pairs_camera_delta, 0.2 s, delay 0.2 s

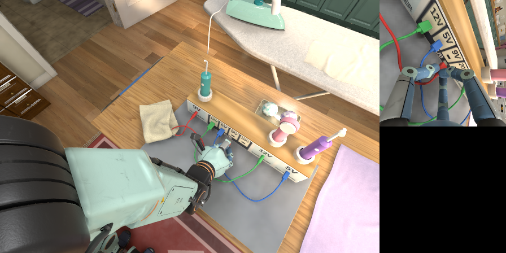R 121 67 629, 52 -34 79, 85 9 -52, 5, tips 0 -16 145, -1 0 137, -12 8 144. Base. Camera 661, -3 -45 -89

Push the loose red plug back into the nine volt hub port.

position x=+3 y=-3 z=+3 rotation rx=-0.1 ry=-0.4 rz=-0.5 grip=-5 thumb thumb_x=-1 thumb_y=+18 thumb_z=-10 index index_x=-4 index_y=-3 index_z=-3 middle middle_x=+19 middle_y=-21 middle_z=-17 | base forward=+0 left=+0 turn_left=+0.0
